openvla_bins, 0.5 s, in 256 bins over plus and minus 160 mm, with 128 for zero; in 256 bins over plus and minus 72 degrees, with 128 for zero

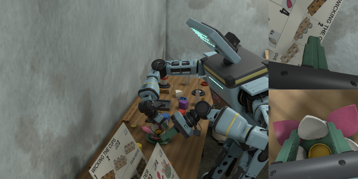R 185 220 2002, 56 58 60, 52 32 -79, 51. L 129 208 1394, -80 58 15, -58 -71 -40, 0. Base. Camera 1096, -2 -92 -40

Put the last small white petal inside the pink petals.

128 130 129 127 128 128 96 128 128 128 128 128 128 0 128 128 128
